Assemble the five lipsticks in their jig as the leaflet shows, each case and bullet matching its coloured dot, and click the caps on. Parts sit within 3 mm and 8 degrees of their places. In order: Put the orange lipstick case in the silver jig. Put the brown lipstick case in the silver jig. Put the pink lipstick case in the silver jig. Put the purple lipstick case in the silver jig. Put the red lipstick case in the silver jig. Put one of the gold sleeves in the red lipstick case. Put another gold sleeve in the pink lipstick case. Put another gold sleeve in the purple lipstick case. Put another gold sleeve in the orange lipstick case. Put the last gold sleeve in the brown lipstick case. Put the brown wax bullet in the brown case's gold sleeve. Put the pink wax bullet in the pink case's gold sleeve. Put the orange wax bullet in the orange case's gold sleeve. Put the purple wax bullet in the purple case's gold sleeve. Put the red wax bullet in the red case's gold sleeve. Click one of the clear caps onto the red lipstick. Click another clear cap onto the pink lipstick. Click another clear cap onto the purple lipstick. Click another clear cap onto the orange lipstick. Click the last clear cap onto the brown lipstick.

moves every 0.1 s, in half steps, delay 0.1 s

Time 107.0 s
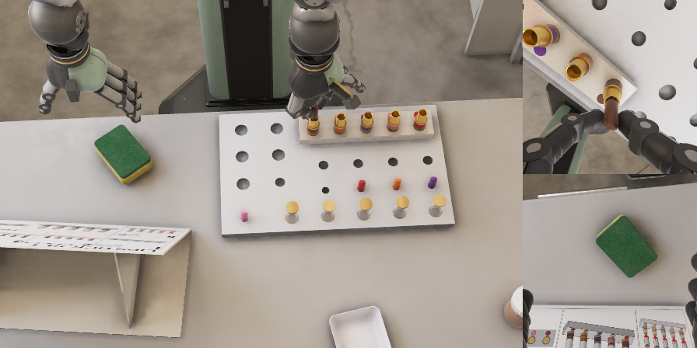C563 R427794434500600500600500503126t500425645i523574647m500574647r477574647e379688483 L519811442504600503422505438008t500514645i523416642m500489646r477416642e580707461

L499500503
L499504503
L499506503
L501506502
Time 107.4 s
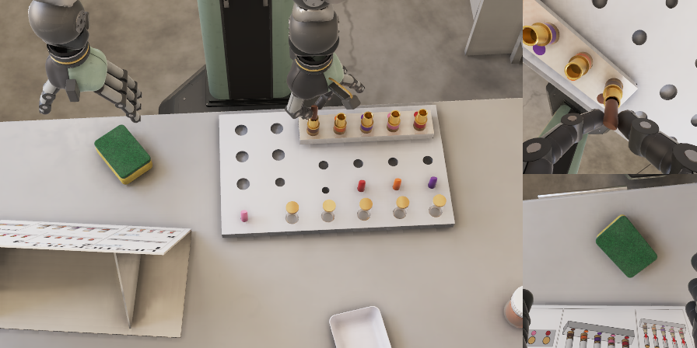C563 R427794434500600500600500502126t500425645i523574647m500574647r477574647e379688483 L519811442504600503422505438008t500514645i523416642m500489646r477416642e580708460

L501506502
L501510502
L501512502
L504512502
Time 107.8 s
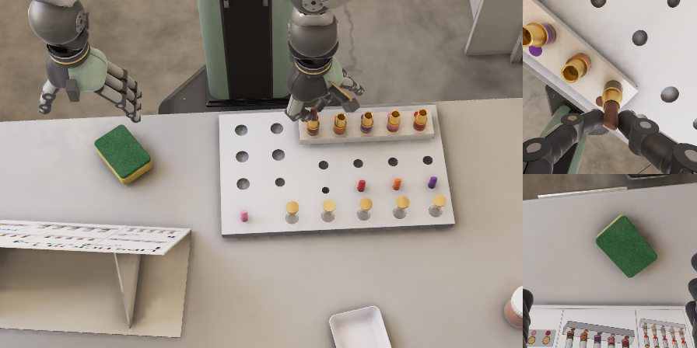C563 R427794434500600500600500502126t500425645i523574647m500574647r477574647e379688483 L519814442504600503422505438008t500514645i523416642m500489646r477416642e580709460

L502510503
L502508503
hold
hold
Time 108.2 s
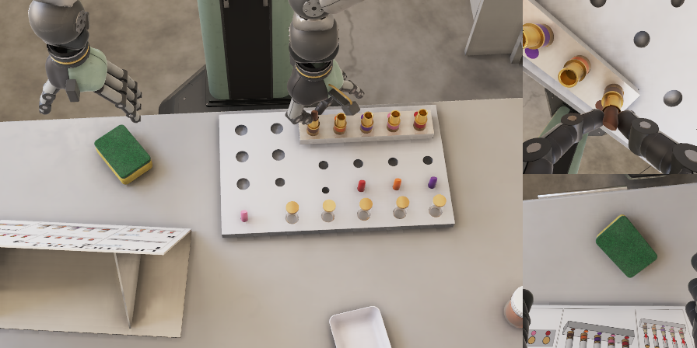C563 R427794434500600500600500503126t500425645i523574647m500574647r477574647e379688483 L519815442504600503422505438008t500514645i523416642m500489646r477416642e580710459

L499500503t500497499m500505498
L501498502t500499500m500502500
L501498502t500501500m500499500
L501496502
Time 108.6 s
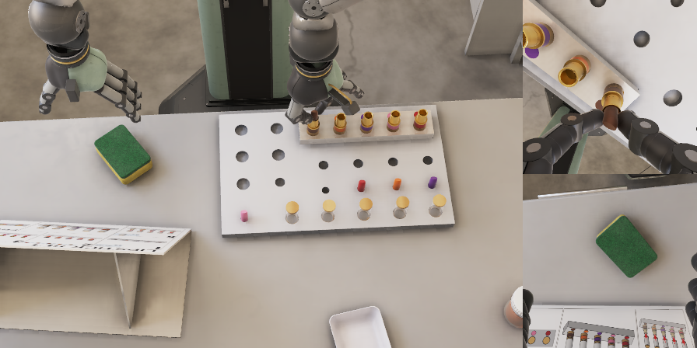C563 R427794434500600500600500502126t500425645i523574647m500574647r477574647e379688483 L519815442504600503422505438009t500515645i523416642m500488647r477416642e580710459

L499490503t500501500m500499500
L499480503t500501500m500499500
L500466500t500504500m500497500
L499452498t500507500i500494496m500493500r500494497
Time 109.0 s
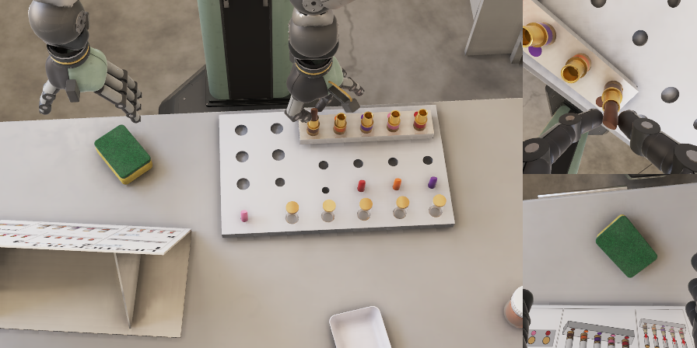C563 R427794434500600500600500503126t500425645i523574647m500574647r477574647e379688483 L519812442504600503422505438012t500516645i523416642m500486647r477416642e580709460

L495434492i500488492m500493500r500489493
L487424482i500487491r500486491e482456516
L474420467502498499500i500489492r500488491e458442517
L464422450i500492494e439442512
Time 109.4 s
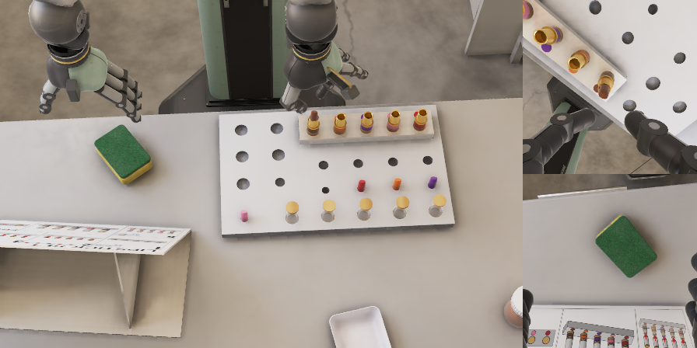C563 R427794434500600500600500502126t500425645i523574647m500574647r477574647e379688483 L516796438504600504422505437025t500522645i523403634m500480647r477402633e577698464

L452440435499498498500r500496497e427462496
L446462425i500497497r500496496e417486481
L442490419500498500500i500499499r500496496e410508469
L442514416500496500500i500499499r500498498e407524464
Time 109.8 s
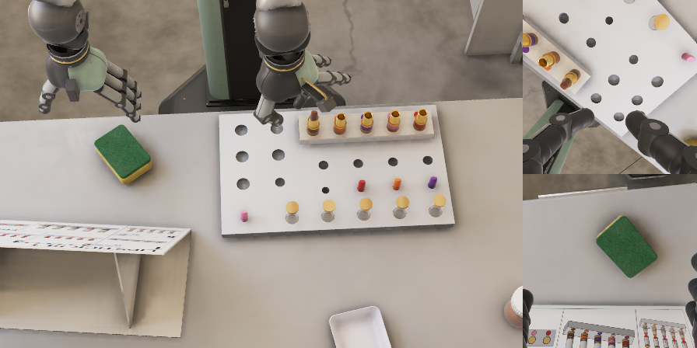C563 R426794434500600500600500502126t500425645i523574647m500574647r477574647e379688483 L504787422504600504423506436025t500522645i523399630m500479647r477399630e559694462

L448538424e413538463
L454554434498498501500e421550465
L460570445498498501500e433566464
L468580454498498501500e444574467
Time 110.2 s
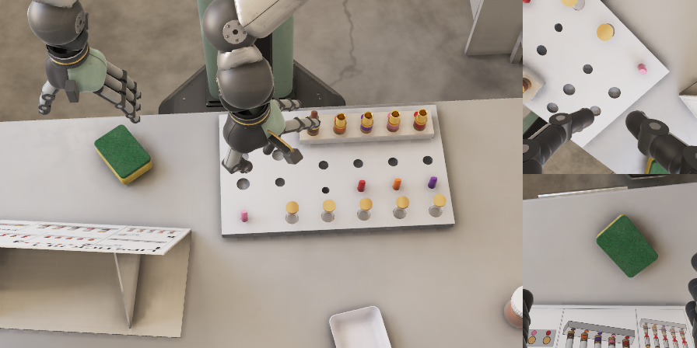C563 R426794434500600500600500503126t500425645i523574647m500574647r477574647e379688483 L494796408505600505425506435026t500523645i523398629m500479647r477398629e545700456

L479586466498498501500
L486584478497498499500
L494572490497498499500
L497560499
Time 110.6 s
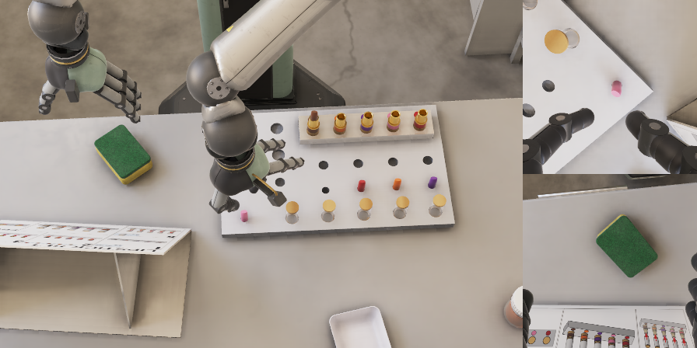C563 R426794434500600500600500503126t500425645i523574647m500574647r477574647e379688483 L489816401505600504426507434026t500523645i523398629m500479647r477398629e534717450

L501542502
L503528501
L503514501
hold
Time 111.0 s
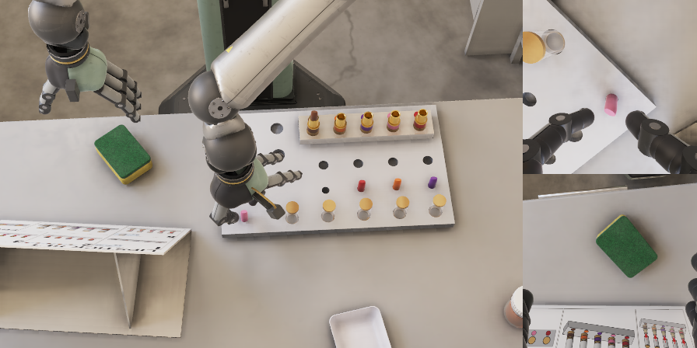C563 R426794434500600500600500503126t500425645i523574647m500574647r477574647e379688484 L488823400505600504426506433026t500523645i523398629m500479647r477398629e533722449

hold
hold
L502510503498498501500t500496500m500504500
L502522506t500495500m500505500
L502524506t500495500m500505500
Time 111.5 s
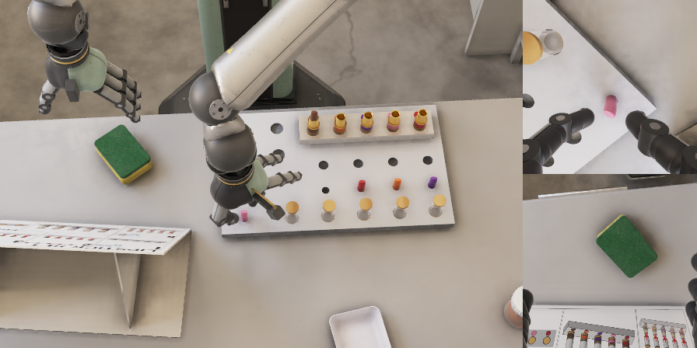C563 R426794434500600500600500502126t500425645i523574647m500574647r477574647e379688484 L488825400504600503426505433023t500521645i523398629m500481647r477398629e534723448

L501518502t500495500m500505500
Lt500495500m500505500
Lt500499500m500501500
L502498503t500496499i500502502m500506498r500502502
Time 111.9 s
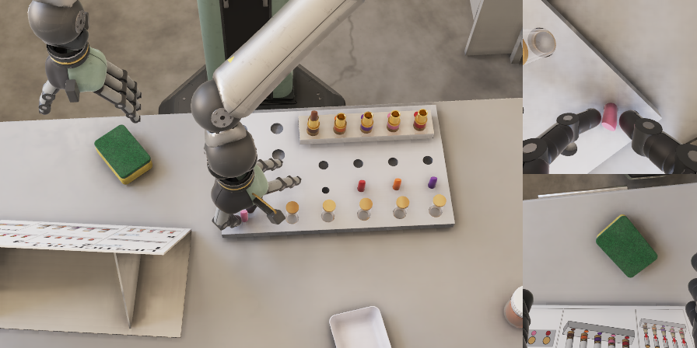C563 R426794434500600500600500503126t500425645i523574647m500574647r477574647e379688483 L488828400504600503426506433012t500516645i523398629m500486647r477398629e534725448

L502496503t500494498i500506505m500508497r500506505
L502486503
L503474505i500506505r500506505
L515458512i500506505r500506505
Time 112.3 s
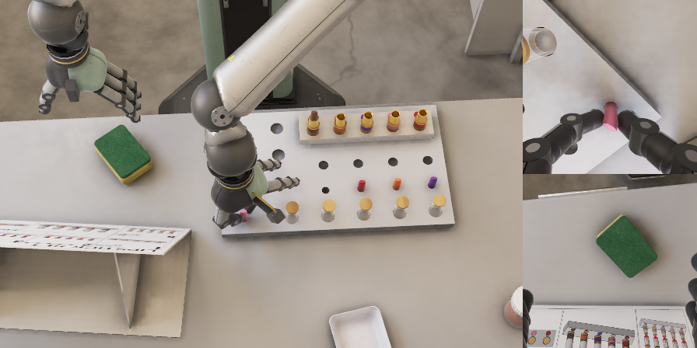C563 R426794434500600500600500503126t500425645i523574647m500574647r477574647e379688483 L488826401504600503426505433008t500514645i523402633m500488646r477402633e534723448

L530446521i500507505r500507505
L553444535501502502500
L572452547i500503502r500502502
L583462557500502500500i500503502r500503502
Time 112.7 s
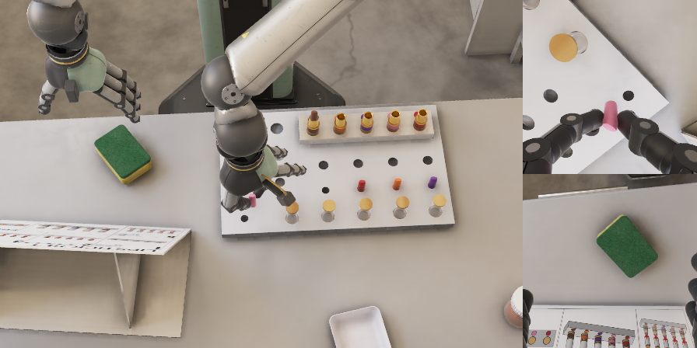C563 R426794434500600500600500503126t500425645i523574647m500574647r477574647e379688483 L496816406504600503426505433008t500514645i523410639m500488646r477410639e549713451

L585472560500502500500i500504502r500503502
L586478562502504499500i500503502r500502501e589472529
L587482559e583474535
L587486556502502499500i500503501r500501500e583482538
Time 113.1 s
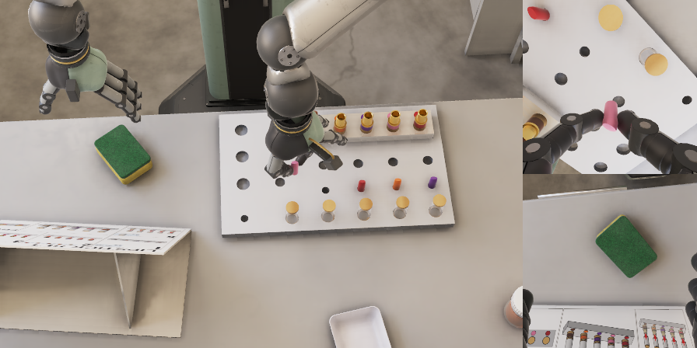C563 R427794434500600500600500503126t500425645i523574647m500574647r477574647e379688483 L515810418504600503424505435008t500514645i523413641m500488646r477412640e570706457

L589492560503502501500i500501501r500502501e588490542
L589494560500504500500
L588496561i500501500r500503502
L582498559502502499500i500499499
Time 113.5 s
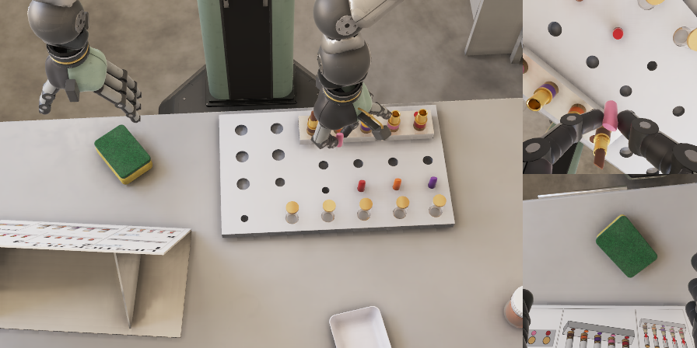C563 R427794434500600500600500503126t500425645i523574647m500574647r477574647e379688483 L534809430504600502423504437008t500514645i523413641m500488646r477413641e590705467

L576500554
L565502544502502499500i500501500r500501500
L551502536e543504539
L537504529e527502528
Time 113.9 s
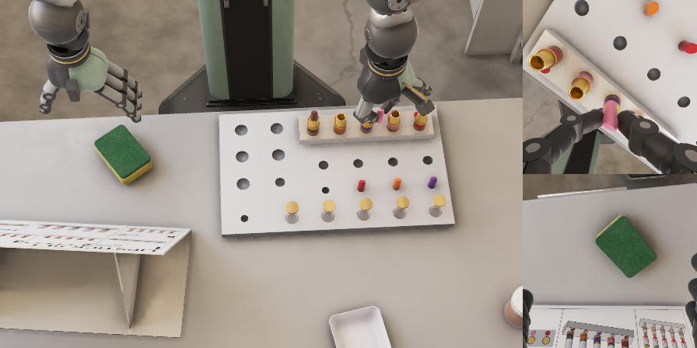C563 R427794434500600500600500502126t500425645i523574647m500574647r477574647e379688483 L550809440504600503422505438008t500514645i523414641m500488646r477416642e603706478

L524504520
L512504511
L503502505
hold
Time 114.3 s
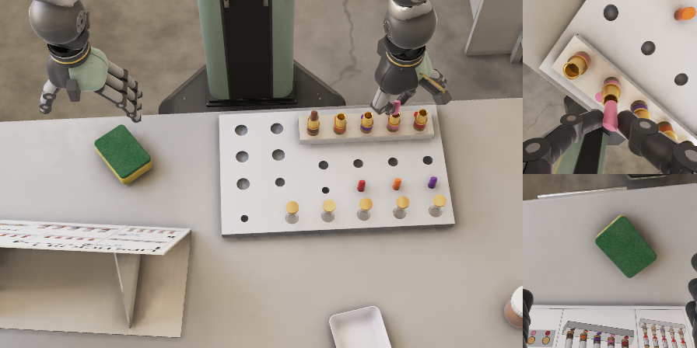C563 R427794434500600500600500502126t500425645i523574647m500574647r477574647e379688483 L554810443504600503422505438008t500514645i523416642m500488646r477416642e606707481

hold
hold
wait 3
L498500501
hold
